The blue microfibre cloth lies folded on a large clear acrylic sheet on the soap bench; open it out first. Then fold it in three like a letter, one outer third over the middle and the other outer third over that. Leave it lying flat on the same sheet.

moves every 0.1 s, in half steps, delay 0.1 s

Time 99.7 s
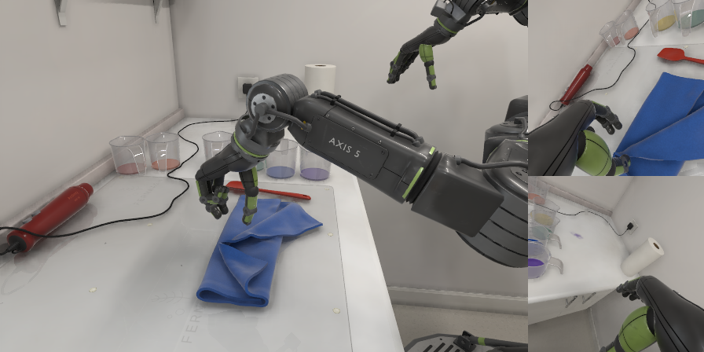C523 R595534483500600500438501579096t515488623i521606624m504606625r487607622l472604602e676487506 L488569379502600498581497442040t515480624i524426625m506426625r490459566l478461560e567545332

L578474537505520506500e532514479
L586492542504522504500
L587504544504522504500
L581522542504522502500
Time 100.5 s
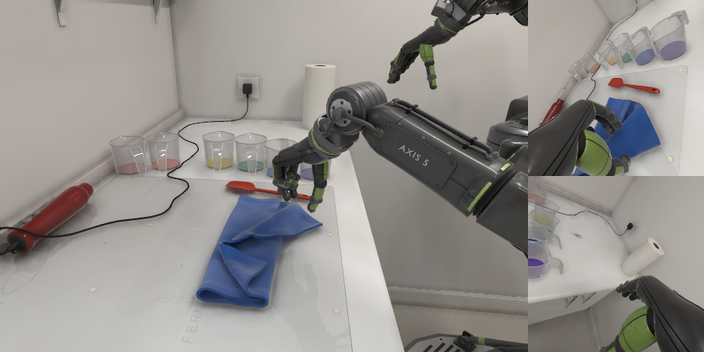C523 R595534483500600500438500579096t515488623i521606624m504606625r487607622l472604602e676487506 L519575395496600504561505421040t515480624i524426625m506426625r490459566l478461560e584550323

L517530512500506500500
L509514507
hold
hold
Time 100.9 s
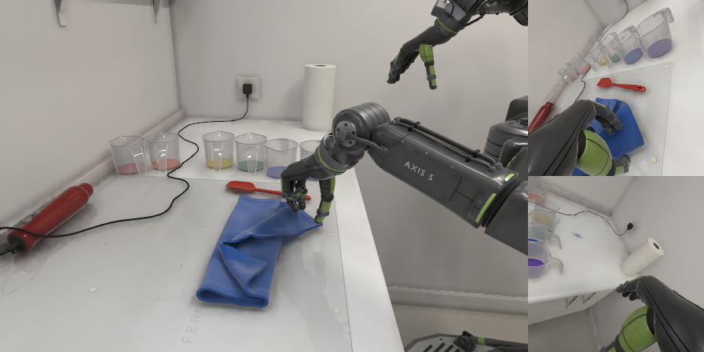C523 R595534483500600500438500579096t515488623i521606624m504606625r487607622l472604602e676487506 L521580397496600504559505419040t515480624i524426625m506426625r490459566l478461560e585550322

hold
L500500502
L500504504e498506498
L501508506e496506500
L501510506e498502498
L500510504e498500500
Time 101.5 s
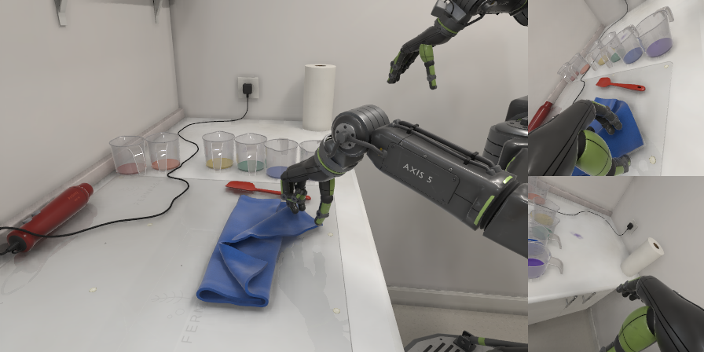C523 R595534483500600500438500579096t515488623i521606624m504606625r487607622l472604602e676487506 L521581397497600504559505419040t515480624i524426625m506426625r490459566l478461560e585551322

L500508504498500500500e498500498
L501508506e498500498
L501510506e498500498
L500510504e500500498
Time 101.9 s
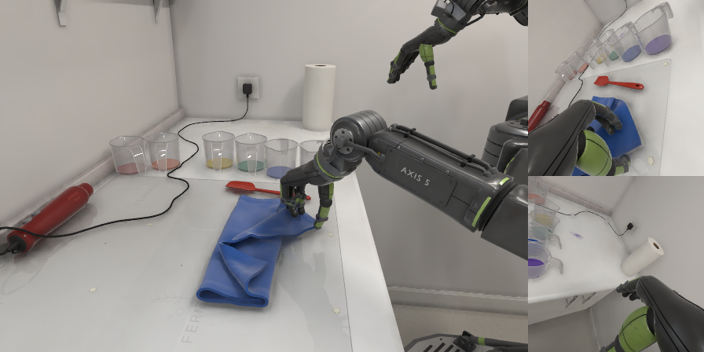C523 R595534483500600500438500579096t515488623i521606624m504606625r487607622l472604602e676487506 L521583398497600503559505419040t515480624i524426625m506426625r490459566l478461560e585551323

L500508504e500500498
L502508502e502500498
L502508502e502504502
L502506502
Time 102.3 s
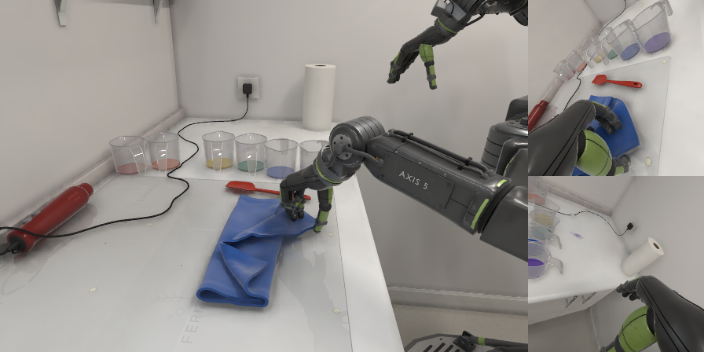C523 R595534483500600500438500579096t515488623i521606624m504606625r487607622l472604602e676487506 L521586398497600503559504419040t515480624i524426625m506426625r490459566l478461560e585551322

L500508502m501500500
L500498502
Lm501500501
Lm500500501
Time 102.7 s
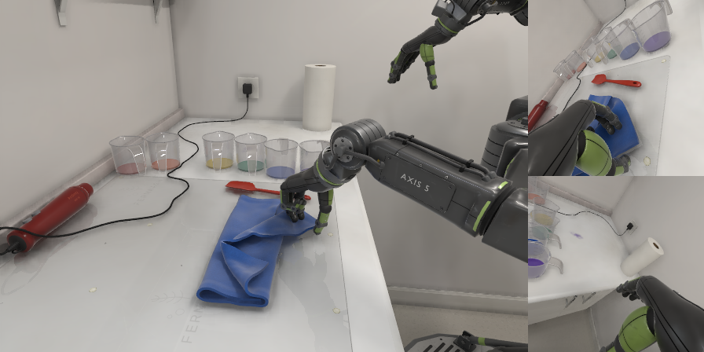C523 R595534483500600500438500579096t515488623i521606624m504606625r487607622l472604602e676487506 L521586398496600503559505419039t515480624i524426625m507426625r490459566l478461560e585551322

hold
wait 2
L500502504t500496500i500504500m500505500
L499504506
L497504508t500496500i500504500m500505500
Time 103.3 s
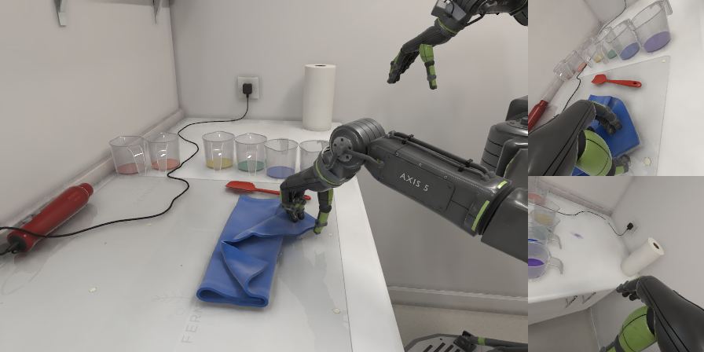C523 R595534483500600500438500579096t515488623i521606624m504606625r487607622l472604602e676487506 L521586398496600503559505419038t515480624i524427625m506427625r490459566l478461560e585551322

L497502506t500496500i500504500m500505500
L497502506i500504500m500504500
L497502506t500496500i500504500m500504500
L497502506t500496500i500504500m500504500
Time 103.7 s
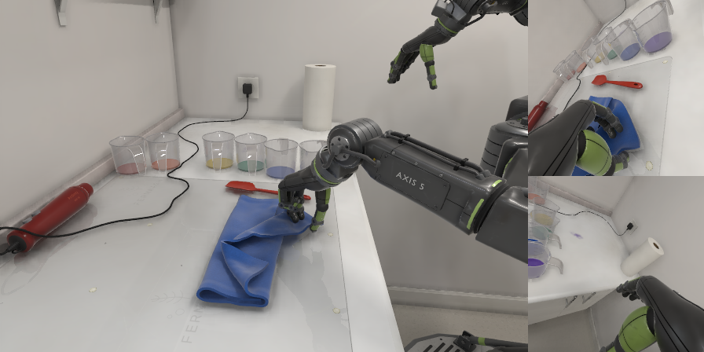C523 R595534483500600500438500579096t515488623i521606624m504606625r487607622l472604602e676487506 L520586400496600503559505419026t515475624i524433625m506435625r490459566l478461560e583551323

L497502506i500504500m500504500
L497502508t499496500i500504500m500504500
L497502508t499496500i500504500m500504501
L497502506t500496500i500503500m500503501
